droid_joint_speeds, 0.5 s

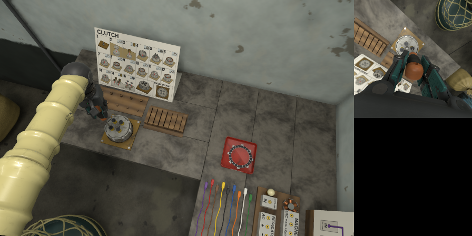R joints 150 13 23 90 -22 -68 -8, 768 -143 270, -2 2 -100, -52 85 3, 31. Torso joints 480. Base. Camera 543 -580 1071, 37 17 -91, 41 -91 0

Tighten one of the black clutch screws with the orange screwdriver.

[0.14, -0.41, -0.49, 0.05, 0.65, 0.18, 1.67, 1.00, 0.001, 0.000, 0.000, 0.000]
